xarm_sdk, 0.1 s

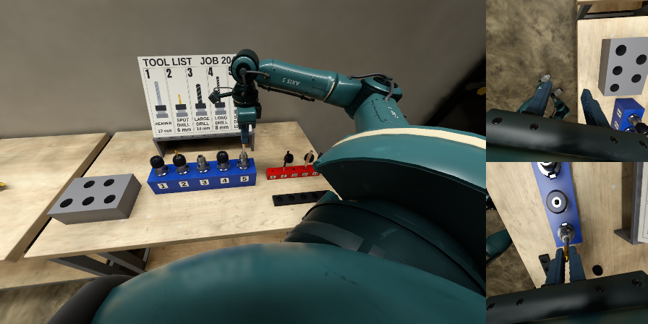R 412 -329 1010, 0 0 -100, 83 -56 0, 9. L 493 266 1052, 0 0 -100, 64 -77 0, 50. Base. Head -40 46. Camera 91 -52 1334, 53 -45 -72, -64 -76 0
right.set_servo_cartesian([412.4, -329.2, 1009.9, -179.9, -0.2, 56.2])
right.set_gripper_position(66)
left.set_servo_cartesian([492.8, 266.2, 1052.2, -180.0, -0.1, 40.0])
left.set_gripper_position(385)
base.move(0.0, 0.0, 0.0)
head.move(-40.1, 45.7)

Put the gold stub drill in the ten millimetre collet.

right.set_servo_cartesian([412.5, -330.5, 1004.9, -180.1, -0.1, 56.2])
right.set_gripper_position(0)
left.set_servo_cartesian([492.8, 266.1, 1052.2, -180.1, -0.2, 40.0])
